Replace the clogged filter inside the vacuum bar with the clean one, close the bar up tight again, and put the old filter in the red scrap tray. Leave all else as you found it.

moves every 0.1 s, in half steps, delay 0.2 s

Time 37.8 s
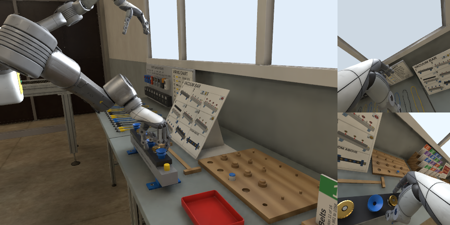C515 R483584456500600502592501462033t513516634i517584636m507547580r489543571e423500388 L459479588501600502415502447104t509510633i525388635m506387635r489387631e365450619

R496498501497542499500
R497498499498534501500
hold
hold
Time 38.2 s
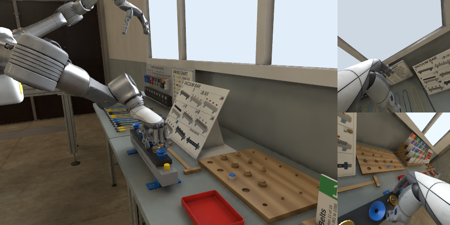C515 R483584456500600502578501437033t513516634i517584636m507547580r489543571e427508392 L459479588501600502415502447104t509510633i525388635m506387635r489387631e365450619

hold
R496496501499500498500
hold
hold
hold
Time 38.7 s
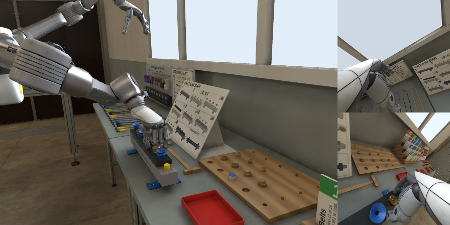C515 R483584456500600502576501436033t513516634i517584636m507547580r489543571e427509392 L459479588501600502415502447104t509510633i525388635m506387635r489387631e365450619

Rt501505500i500496500
Rt501506500i500495500
Ri500495500
Rt501504500i500495500
Ri499495500
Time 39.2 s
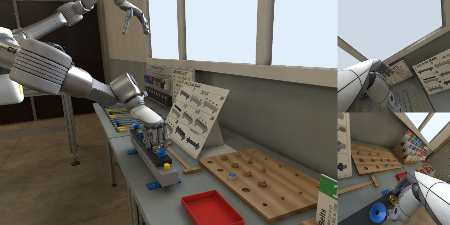C515 R483584456500600502576501436027t514521634i517581636m507547580r489543571e427509392 L459479588501600502415502447104t509510633i525388635m506387635r489387631e365450619

Rt500503500i499495500
Rt501503501i500494500
Rt500503501i500494500
Rt501504500i501494500
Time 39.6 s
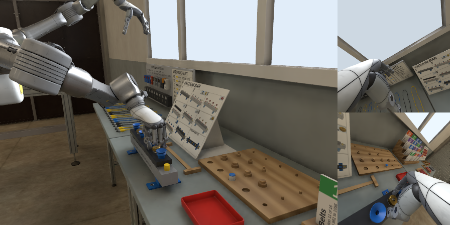C515 R483584456500600502576501436020t514524634i516575636m507547580r489543571e427509392 L459479588501600502415502447104t509510633i525388635m506387635r489387631e365450619

Rt501506500i500499500
Rt501506499i500499499
Rt501505500
Rt500501499i500496499
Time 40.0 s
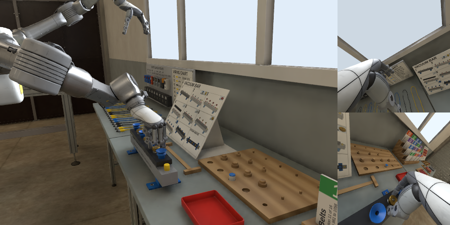C515 R483584456501600502576501435014t515530634i516572636m507547580r489543571e427509392 L459479588501600502415502447104t509510633i525388635m506387635r489387631e365450619

Rt500504499i501492499m500500499r500500499
Rt501508498i502488498m500500496r500500497
Rt501511497i502486496
Rt501511497m500500496r500500497
Rt501511497i501487496m500500497r500500497
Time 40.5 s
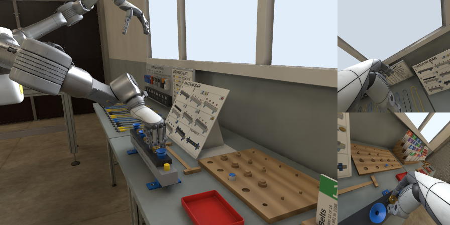C515 R483584456501600502576501435011t515532634i517571636m507547577r489543569e427509392 L459479588501600502415502447104t509510633i525388635m506387635r489387631e365450619

Rt501511497m500500497r500500497
Rt501511498m500500497r500500497
R497496499t501511498m500500497r500501497
Rt501511497m500500497r500501497
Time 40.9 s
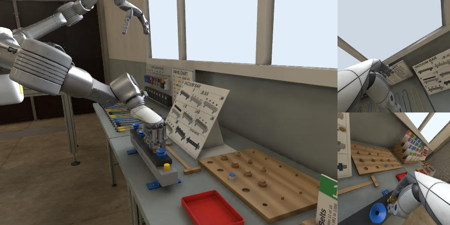C515 R483584456501600502576501436011t516532634i516571635m507547573r489543565e427509392 L459479588501600502415502447104t509510633i525388635m506387635r489387631e365450619

Rt501511497m500500497r500501497
hold
Rt501511497m500501498r500501498
hold
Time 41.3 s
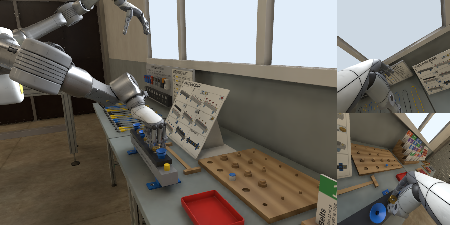C515 R484584456500600502576501436011t515532634i516571635m507548569r489545561e427508392 L459479588501600502415502447104t509510633i525388635m506387635r489387631e365450619

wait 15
R498498501500494500500
R498498501500482500500
R497496499500472500500
R496496501500466500500
R497498499500466500500
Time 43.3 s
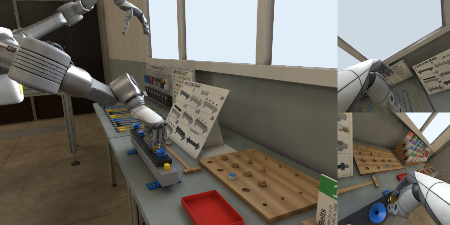C515 R484584456500600502581501442011t515532634i516570635m507548568r489546560e426506391 L459479588501600502415502447104t509510633i525388635m506387635r489387631e365450619

R497498499502466499500
R497496499502468499500
R497496499500468500500
R498498501500468500500
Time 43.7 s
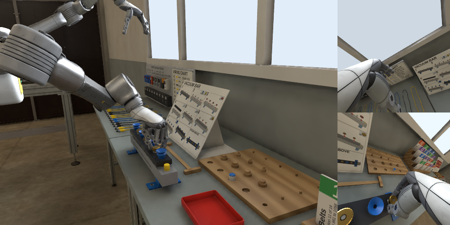C515 R483584456500600502593501463012t515532634i516570635m507548568r489546560e422500388 L459479588501600502415502447104t509510633i525388635m506387635r489387631e365450619

R498498501502468499500
R498496501502466499500
R497496499500466500500
R497496499500468500500
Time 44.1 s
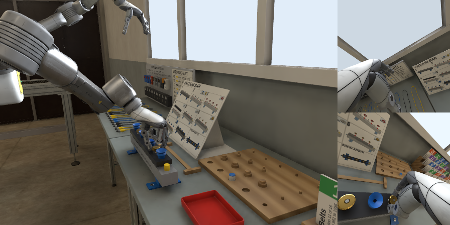C515 R483584456499600501599501485012t515531634i516570635m507548568r489546560e420494386 L459479588501600502415502447104t509510633i525388635m506387635r489387631e365450619

R497498499502468499500
R498496501502468499500
R497496499502468499500
R497496499500468500500
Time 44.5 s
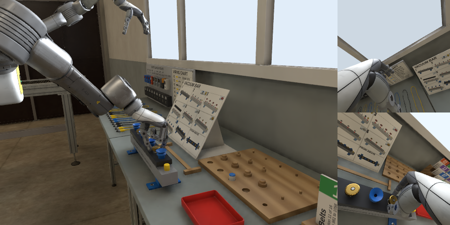C515 R483584456499600501600501508012t515531634i516570635m507548568r489546560e418488385 L459479588501600502415502447104t509510633i525388635m506387635r489387631e365450619

R498496501500468500500
R498496501500474500500
R497496499502486499500
hold
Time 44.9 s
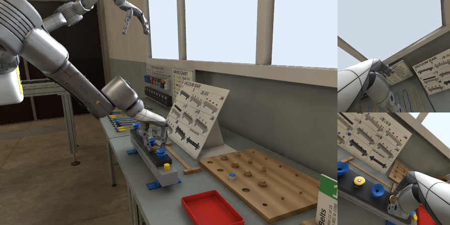C515 R483584456499600501595501530012t515531634i516569635m507548568r489546560e417484385 L459479588501600502415502447104t509510633i525388635m506387635r489387631e365450619

hold
R496498501500500500500t501509498i501492498m500500499r500501500
Rt500503499i500497499m500500499
Rt500499500i500501500m500500501r500499500
Rm500500501r500499500
Rt500499500
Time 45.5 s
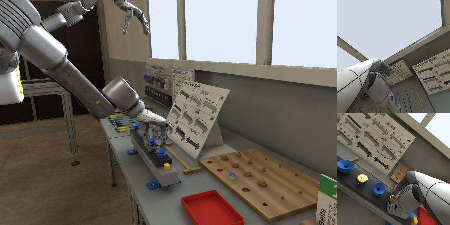C515 R483584456499600501594501534014t515530634i516571635m507548568r489546560e416484384 L459479588501600502415502447104t509510633i525388635m506387635r489387631e365450619

Rt500499500i500501500
Rt499497500i500503500
Rt499494500i500507500m500500502r500499503
Rt498491500i500509500m500499506r500499506
Rt498490500i500510500m500498508r500499506
Rm499499508r500499506
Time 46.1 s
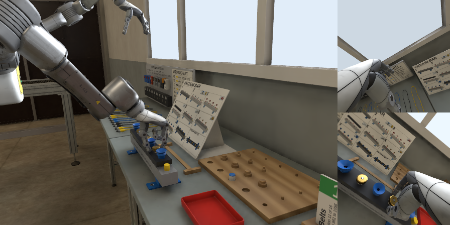C515 R483584456499600501594501534023t514524634i516578635m507548571r489544563e416484384 L459479588501600502415502447104t509510633i525388635m506387635r489387631e365450619

Rr500499505
Rm500501503
Rr500500502
Rm500500501
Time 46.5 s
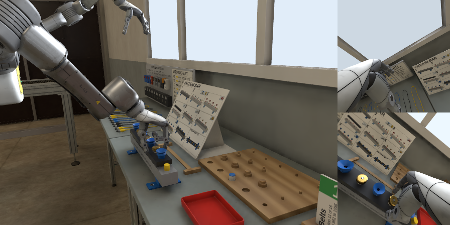C515 R483584456499600501594501534033t513517634i516585635m507547579r489543570e416484384 L459479588501600502415502447104t509510633i525388635m506387635r489387631e365450619

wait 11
R497496499500512500500
R499496498500532500500
R497498499500548500500
R497498499499554498500
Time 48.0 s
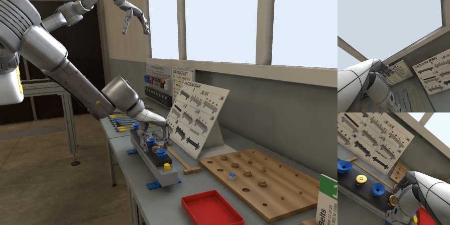C515 R483584455499600501597501524033t513516634i516585635m507547580r489543571e417485384 L459479588501600502415502447104t509510633i525388635m506387635r489387631e365450619

R497498499499554498500
R497498502499554498500
R497498502498554501500
R496498501498554501500
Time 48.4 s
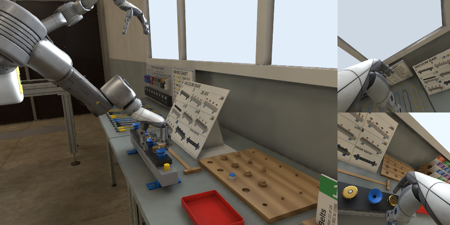C515 R483584455500600502599500487033t513516634i516585635m507547580r489543571e419494385 L459479588501600502415502447104t509510633i525388635m506387635r489387631e365450619

R497498499498556501500
R496498501497558499500
R497498502497556499500
R497498502497538499500
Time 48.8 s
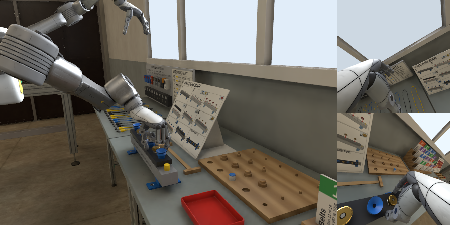C515 R483584455500600502586501449033t513516634i516585635m507547580r489543571e424505389 L459479588501600502415502447104t509510633i525388635m506387635r489387631e365450619

hold
R497498499
hold
hold
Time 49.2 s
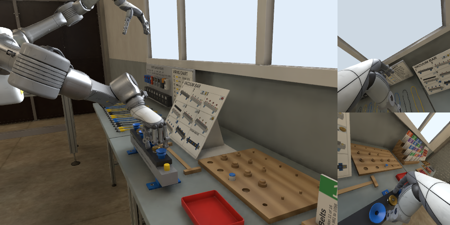C515 R483584455500600501577501436033t513516634i516585635m507547580r489543571e426511392 L459479588501600502415502447104t509510633i525388635m506387635r489387631e365450619

hold
hold
Rt500503500i500497500
Rt501505500i500495500
Ri500495500
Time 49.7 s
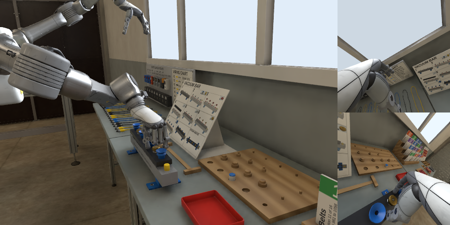C515 R483584455500600501577500436032t513517634i516584635m507547580r489543571e426511392 L459479588501600502415502447104t509510633i525388635m506387635r489387631e365450619

Rt501504500i500495500
Rt501504500i500495500
Rt501504500i500495500
Rt501504500i500495500
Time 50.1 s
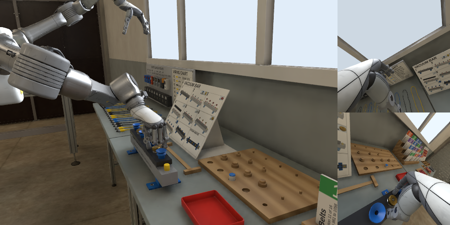C515 R483584455500600501577500436024t514522634i516578635m507547580r489543571e426511392 L459479588501600502415502447104t509510633i525388635m506387635r489387631e365450619

Rt501505500i500495500
Ri500495500
Rt501505500i500495500
Rt501505500i500495500
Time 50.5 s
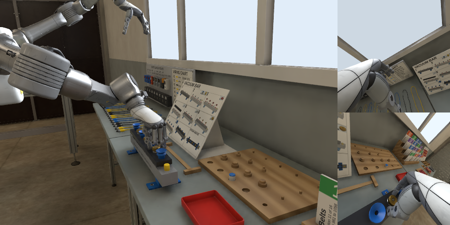C515 R483584455500600501577500436016t515528634i517573636m507547580r489543571e426511392 L459479588501600502415502447104t509510633i525388635m506387635r489387631e365450619

Rt501505500i500499500
Rt500501499i500497499
Rt501505498i501492498m500500499r500500499
Rt501509497i502488497m500500496r500500497
Rt501511497i502487496
Rt501511497m500500497r500500497
